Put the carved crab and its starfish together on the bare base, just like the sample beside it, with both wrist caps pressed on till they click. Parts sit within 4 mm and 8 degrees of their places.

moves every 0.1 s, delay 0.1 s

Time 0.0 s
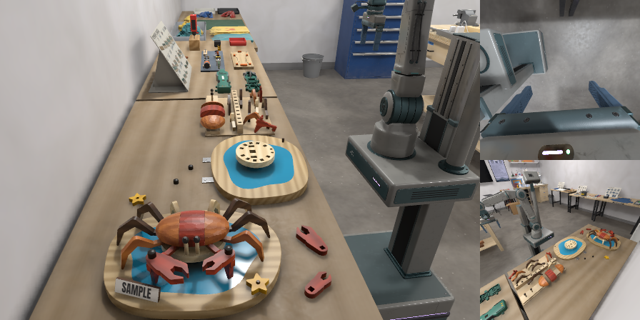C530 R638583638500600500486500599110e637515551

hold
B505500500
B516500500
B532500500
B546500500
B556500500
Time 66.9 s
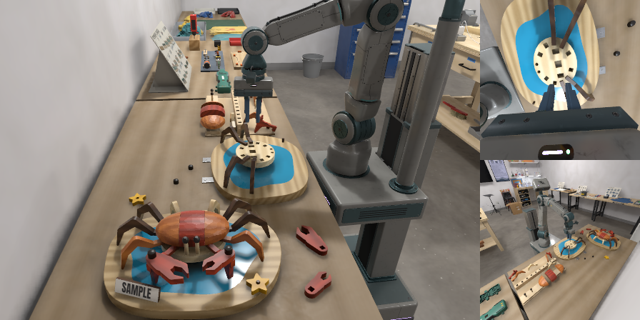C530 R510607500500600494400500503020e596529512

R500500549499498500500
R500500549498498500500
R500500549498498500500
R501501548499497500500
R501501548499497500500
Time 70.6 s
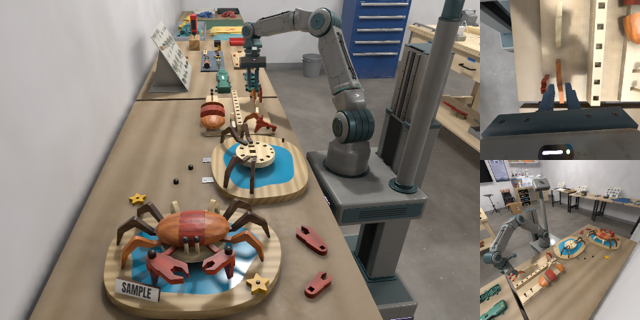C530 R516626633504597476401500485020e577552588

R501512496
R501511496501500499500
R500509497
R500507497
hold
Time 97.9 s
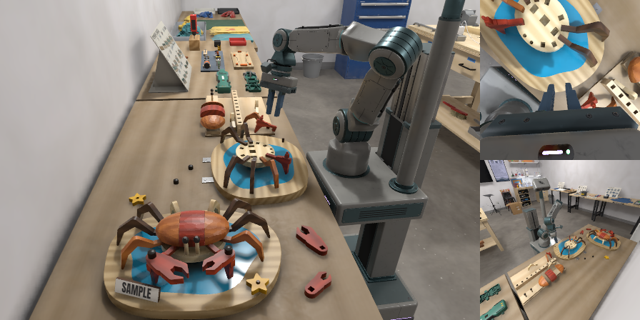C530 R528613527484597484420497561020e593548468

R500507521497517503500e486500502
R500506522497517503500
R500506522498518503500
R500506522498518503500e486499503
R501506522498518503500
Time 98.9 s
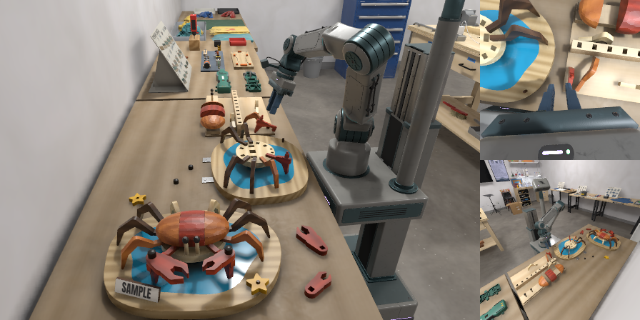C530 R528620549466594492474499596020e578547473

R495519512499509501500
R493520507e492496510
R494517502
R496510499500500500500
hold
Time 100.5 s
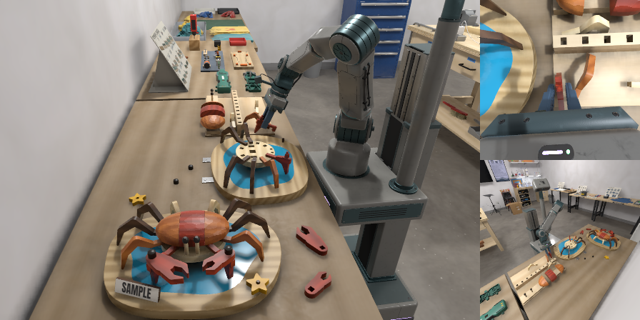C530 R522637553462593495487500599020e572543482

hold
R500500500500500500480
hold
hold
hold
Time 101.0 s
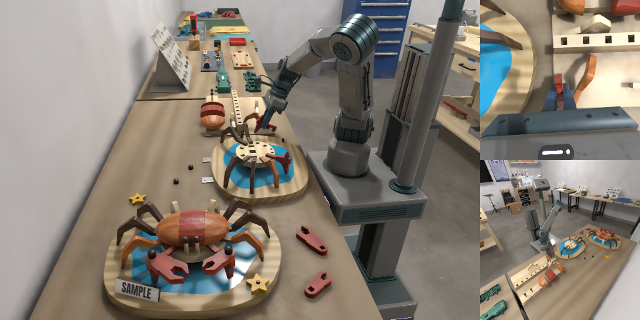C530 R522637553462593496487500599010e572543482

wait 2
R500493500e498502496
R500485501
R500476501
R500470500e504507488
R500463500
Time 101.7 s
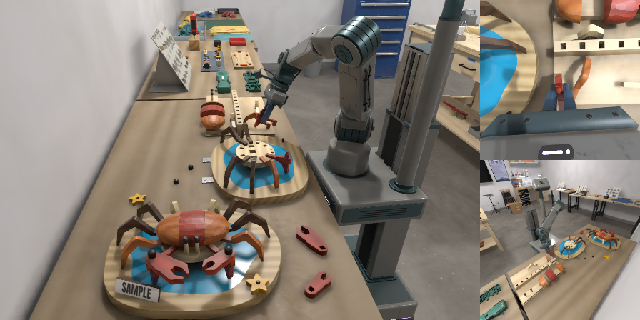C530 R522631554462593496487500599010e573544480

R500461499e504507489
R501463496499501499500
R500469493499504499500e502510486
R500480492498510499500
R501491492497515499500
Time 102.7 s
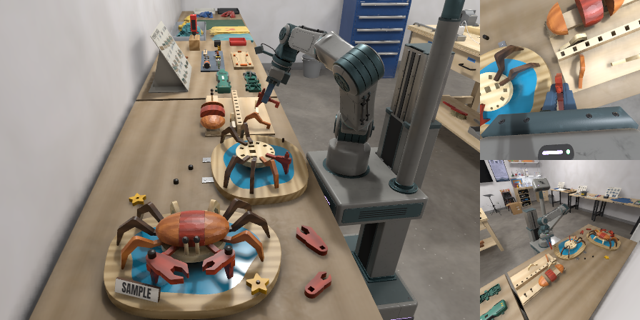C530 R522610547465594503523506597010e572557463

R502500489496518499500e491522484
R502500489496518499500
R501500490496518498500
R502500490496518498500e492520488
R502500489496518499500
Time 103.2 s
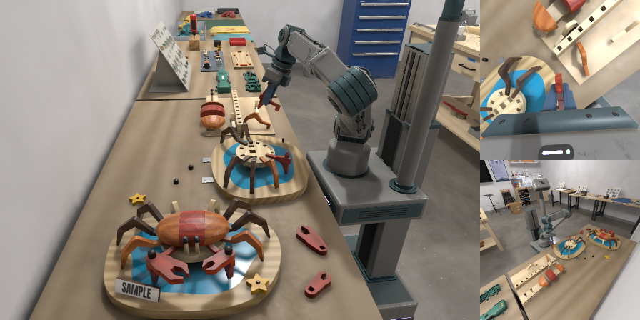C530 R523610542470595507554511584010e567568455

R502500489497518499500
R502500489497517498500e492521490
R502500489496517498500
R502501489496518498500e499513493
R503500489497518498500e509505493
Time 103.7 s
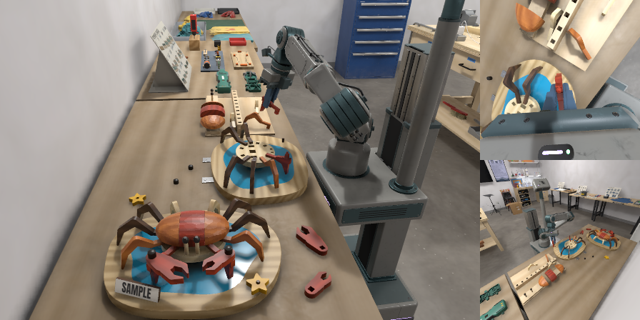C530 R524610536475596510578514561010e563579450

R502500489497518498500e513501494
R502500489496518499500e513500495
R502501489496518499500e513499496
R502500488497518499500e513499496
R502500489497518498500e512498496
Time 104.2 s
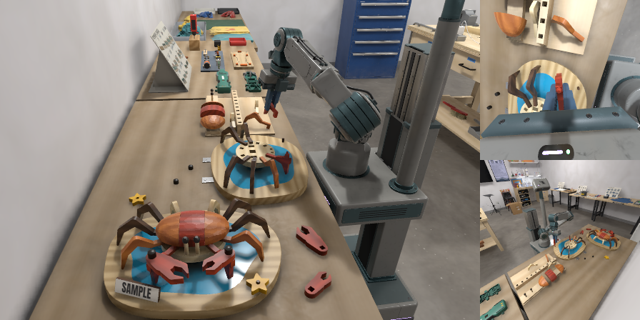C530 R526610530481598512594514532010e569581447

R502500489497518498500e512498498
R502500489496518498500e512497498
R502500488496518499500e511497498
R502500488496518499500e511496499
R502500488497518499500e511496499
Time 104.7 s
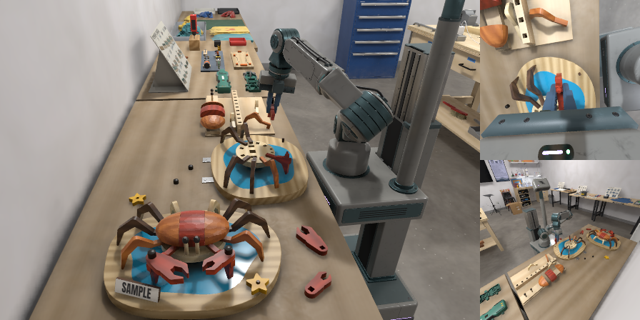C530 R527610524488599511599512499010e575580446

R502500488497518498500e511496500
R502500488496518498500e510495501
R502500488496518498500e510495501
R502499488496518499500e510494501
R502500488497518499500e511494501
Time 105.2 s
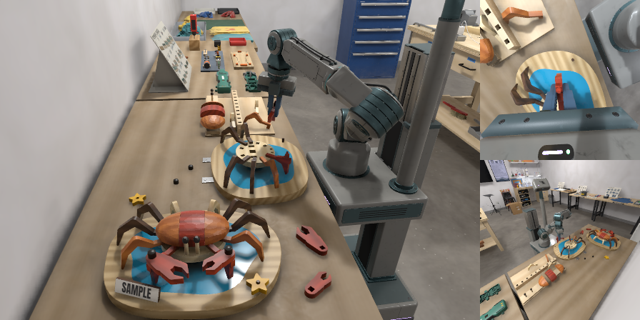C530 R528610518494600508594508466010e580577446

R502501489497518499500e510494502
R502502490497518498500e509494502
R502502491496518498500e507493503
R501503491496517498500e508493503
R501506491497516499500e509494502
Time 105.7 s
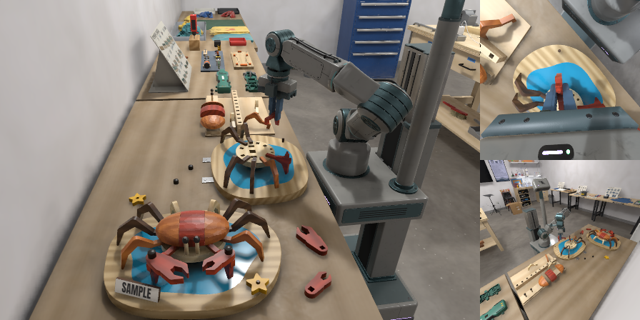C530 R528611512499600503578503437010e585574446

R501510491498513499500
R501518493498508500500
R500525495499503500500
R500526497
R500524499
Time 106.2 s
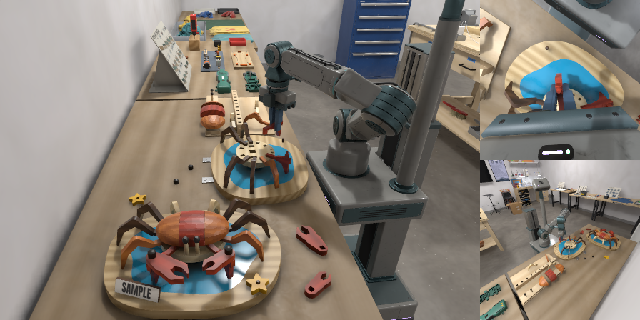C530 R529618509500600500567500426010e587576445

R500519500
R501514500
R500507500e498506497
hold
hold
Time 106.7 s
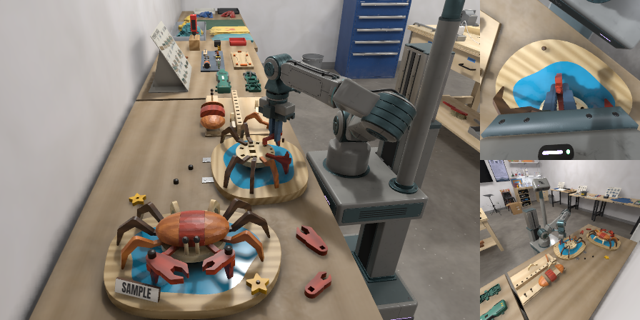C530 R529627508500600500567500426010e587579443

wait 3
R501501500
R501502500
R501503500
R500503501
R500503500
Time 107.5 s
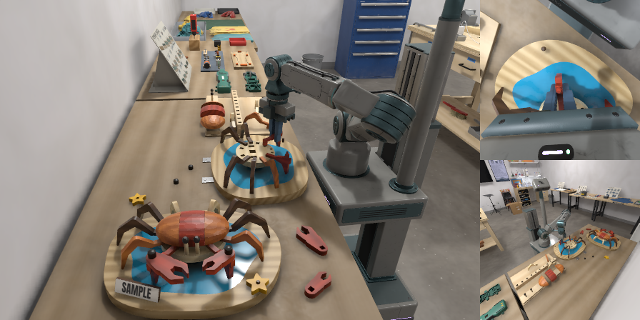C530 R529628508500600500567500426010e587580443

R500503500
R500503500
R500503500
R500503500
R500503500
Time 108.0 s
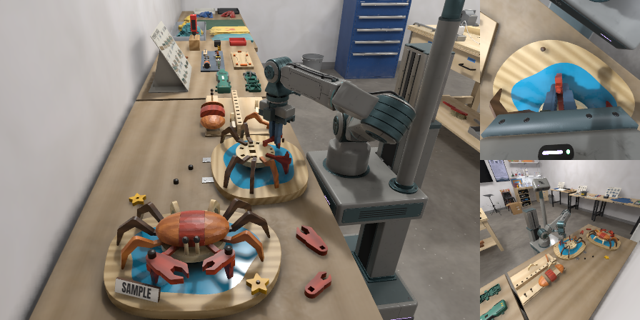C530 R529629508500600500567500426010e587580443

R500503500
hold
hold
hold
R500500500500500500514
R500500500500500500510
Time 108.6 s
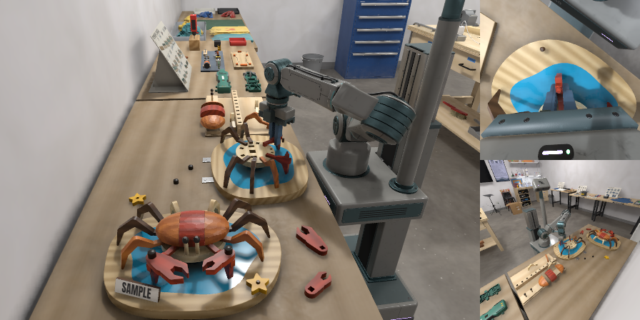C530 R529631508500600500567500426010e587581443

hold
hold
hold
hold
R500493500
R500484500
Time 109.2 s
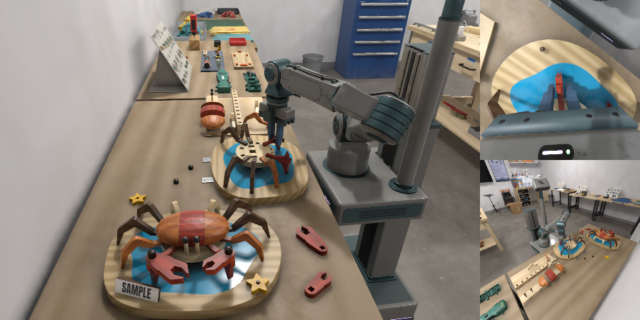C530 R529631508500600500567500426020e587581443

R500473501e501492505
R500467503
R499467511501498499500
R498472521502494499500
R496485534503491498500e485476517
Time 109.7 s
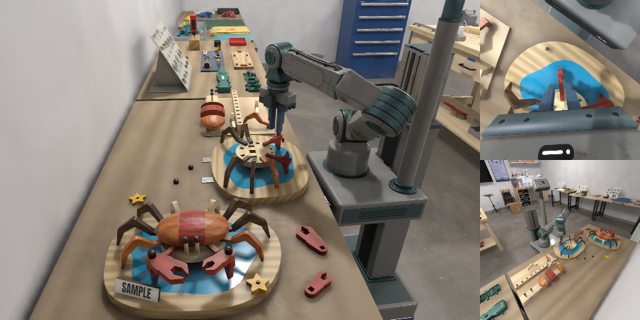C530 R529617510500600500568500427020e587575446

R495496543504488498500
R494502547505487498500e479477521
R495503548505487498500
R494503548505487498500
R494504548505486498500e481479526
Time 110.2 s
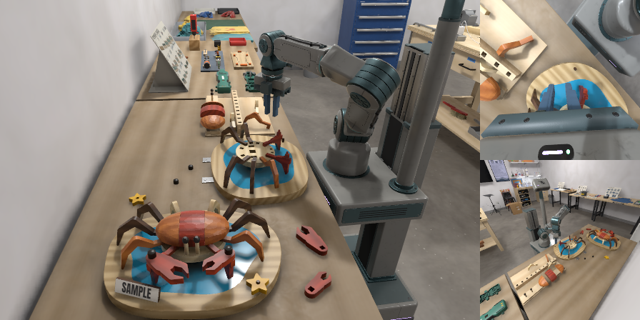C530 R527614531503600507581502442020e578562457

R494504548505487499500
R494504548505487499500
R493503549505487499500e483481531
R493502549506486498500
R494503547506486498500
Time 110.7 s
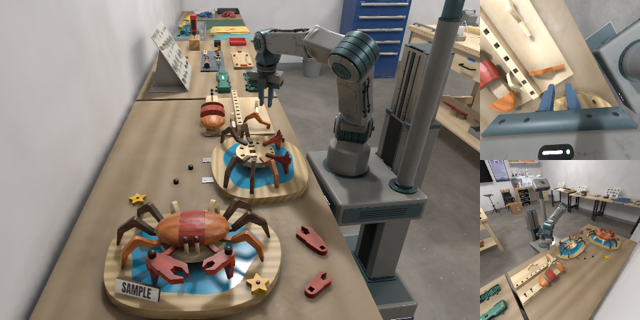C530 R524616556503599516593503463020e569551473

R494503547505487498500e487484534
R494503548505487499500
R493503548505487498500
R494503548505487498500e489488537
R494505546505487499500
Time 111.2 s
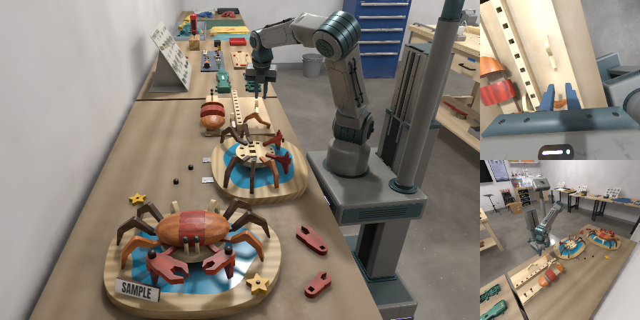C530 R521617581502597525599502486020e562542492

R495512538504490499500
R497518529503493499500
R497520518
R499518510
R500511504
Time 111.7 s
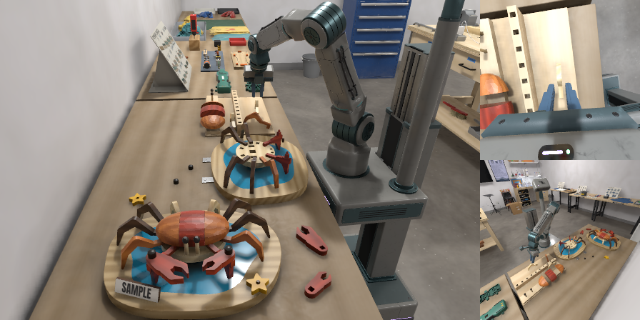C530 R519624599500595530600499502020e557539507

hold
hold
hold
R500503501
R500506502
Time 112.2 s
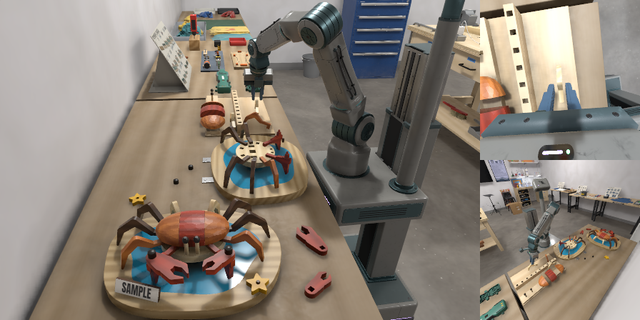C530 R519627600500595530600500502020e555540508

R500509503
R500511504501499501500
R500512504
R500511504
R500510503
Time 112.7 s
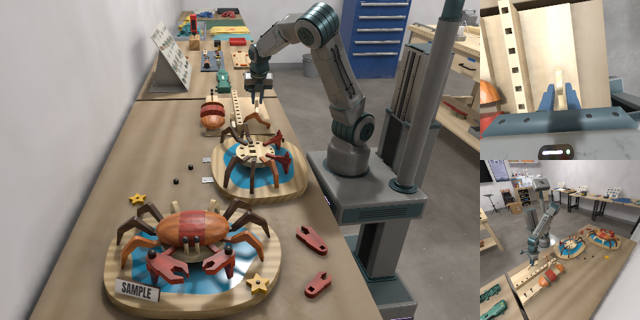C530 R519631601499595531600501503020e554540510

R500507502
R500504501
hold
hold
R500499500500500500480
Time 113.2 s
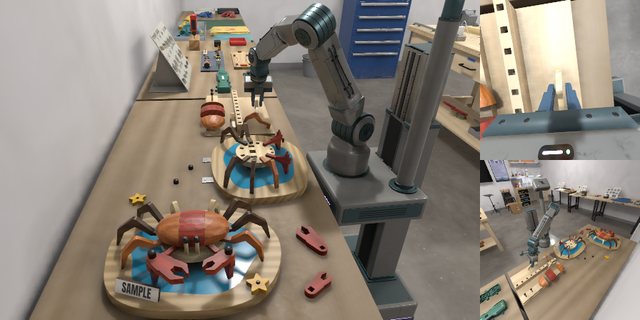C530 R519635602499595531600500503020e552541512

hold
R500500500
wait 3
R500494500
R500486500
R500477500
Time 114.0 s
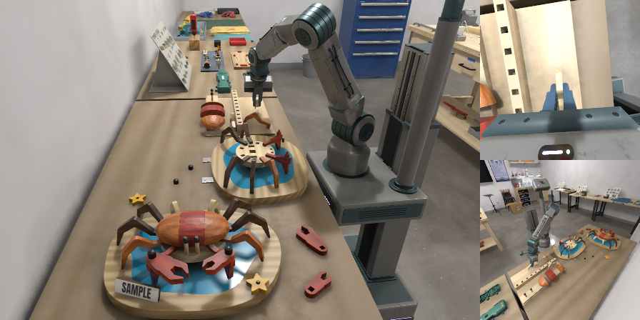C530 R519634602499595531600500503010e552541511

R500470500
R500465500
R501462501
R500461501
R500461498
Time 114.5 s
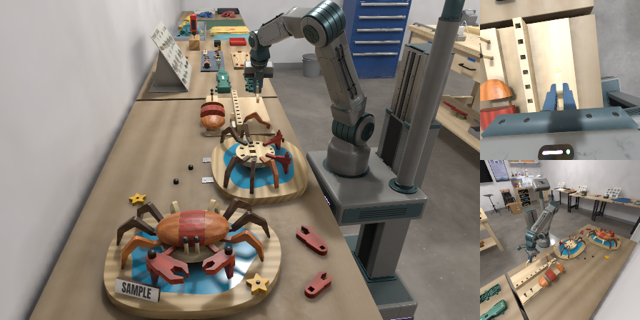C530 R519618602498595531600501503010e558538509

R497465490499497499500
R494472480498493499500
R490484467497489498500e515498484
R488493457497486497500
R487499453496484497500
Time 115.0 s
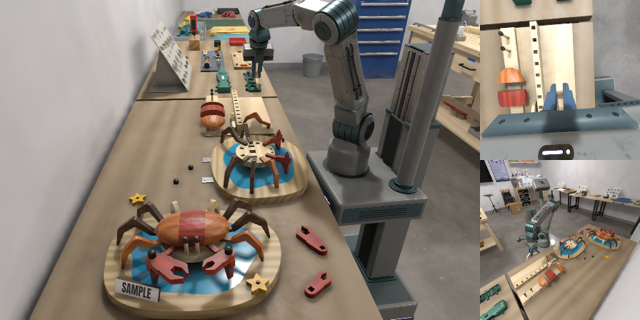C530 R517602595497596529599500512010e565536504

R487501453496484497500
R487501453496484497500e515501484
R486501452496484497500
R486500452496484498500
R487500452495485498500e513501490
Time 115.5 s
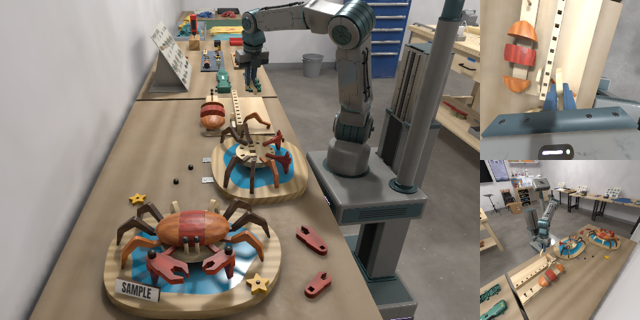C530 R509602570495597522592496540010e574537495

R487500452496485497500
R487500451496484497500
R487500452496484497500
R487500453495484497500e507499498
R487500453496484497500
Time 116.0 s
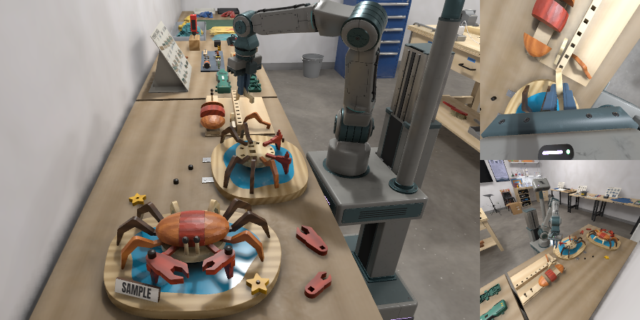C530 R503602545495599514577495564010e580537491

R487500453496484498500
R487500452496484498500
R487500453495484497500
R487500453496484497500
R488501455496485498500
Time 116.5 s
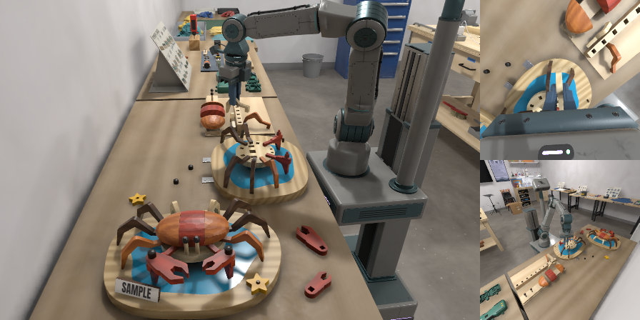C530 R496602520497600505555497584010e581537490

R490506459496486498500
R492513468497489498500
R495521481498493499500
R497526491
R500528498
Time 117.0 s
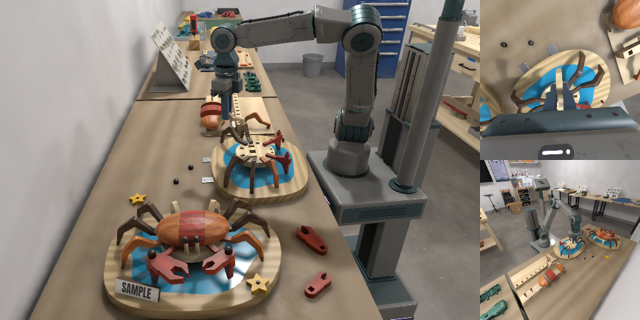C530 R491606502500600500536500593010e577539488

R500528500
R500526500
R500523500
R500518500
R500513500
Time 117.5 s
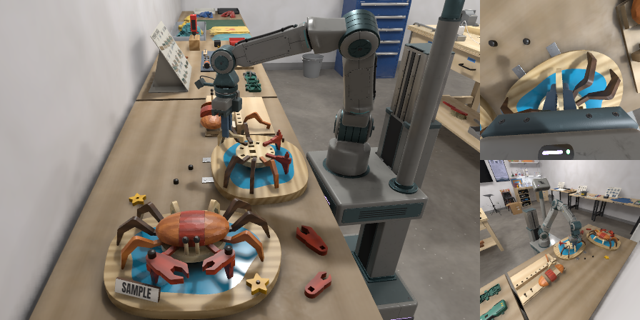C530 R491621501500600500535500594010e574541484

R500507500
hold
hold
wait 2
R499500500
R499501500
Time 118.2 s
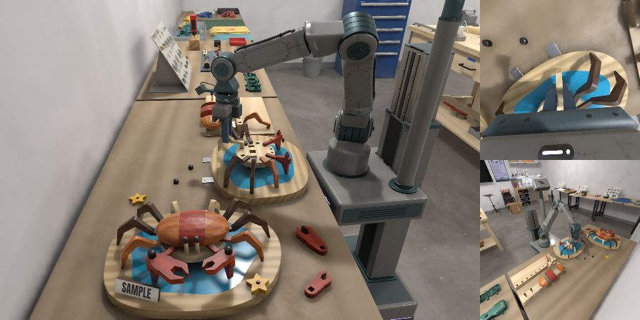C530 R491625501500600500535500594010e574542483

R500503500
R500503500
R500503500
R500503500
R500504500
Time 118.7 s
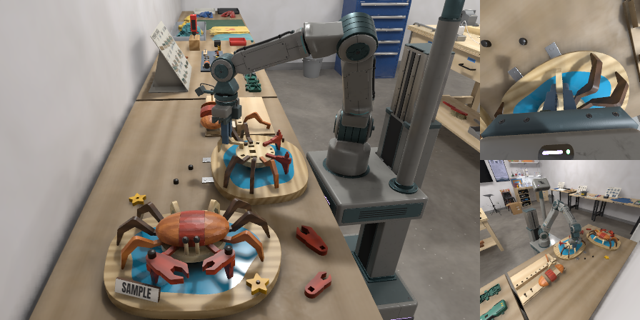C530 R491626501500600500535500594010e573542483

R500504500
R500503500
R500503500
R500503500
R500503500
